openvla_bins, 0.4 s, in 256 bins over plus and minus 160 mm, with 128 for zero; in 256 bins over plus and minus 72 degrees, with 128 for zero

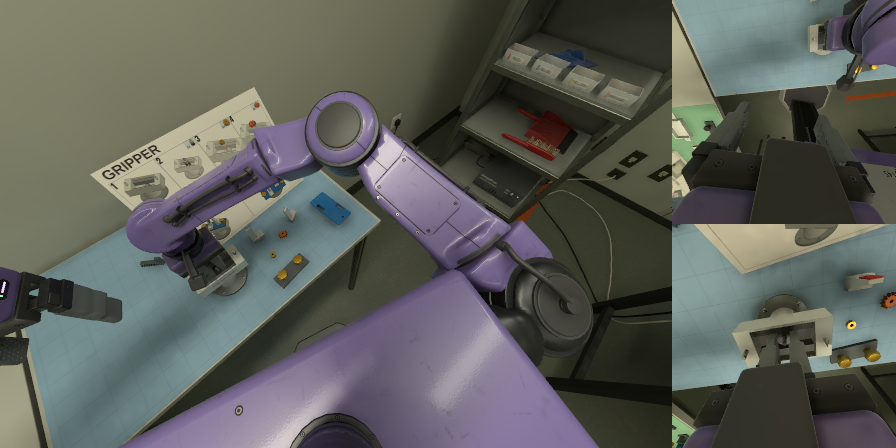R -293 106 569, 0 50 87, 73 -59 34, 18. L -333 129 285, 0 50 86, 90 -38 22, 94. Camera 628, 0 -50 -87

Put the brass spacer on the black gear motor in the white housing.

146 95 97 128 128 127 157 150 115 172 128 127 127 86
